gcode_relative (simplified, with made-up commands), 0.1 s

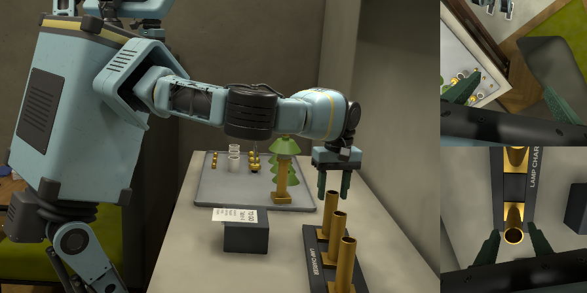R 380 -578 963, 1 0 -100, -86 51 -1, 49. L 353 249 1213, 0 0 -100, 0 100 0, 110. Base. Camera -516 -1195 1382, 62 73 -28, 77 -64 4

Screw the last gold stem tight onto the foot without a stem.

T1 G91 G1 X0.0 Y0.0 Z0.0 A0.0 B0.0 C6.6 S48.5
